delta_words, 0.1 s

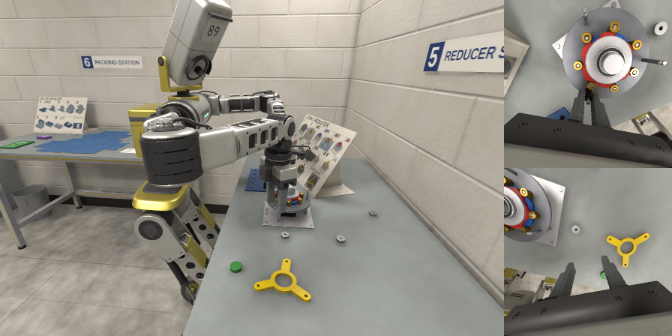R 67 337 573, 0 100 0, 41 0 -91, 49. L 102 394 807, 0 100 0, -77 0 -63, 13. Base. Camera 485, 0 38 93, 100 -1 0

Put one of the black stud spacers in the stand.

R right 0 L down 1 tipaway 0 open 15 B500500500
